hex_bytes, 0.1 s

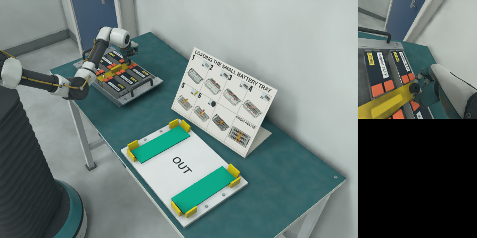R -269 1025 1484, 0 100 0, 15 0 99, 12, tips 11 27 124, 22 64 126, 7 44 68, -10 40 60, -21 40 54. Base. Camera 1104, -1 70 72, 100 1 0

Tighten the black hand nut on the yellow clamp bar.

8008008007FE80A8E4FF880080080080080080080080080080180D7EE8008077F0800800800
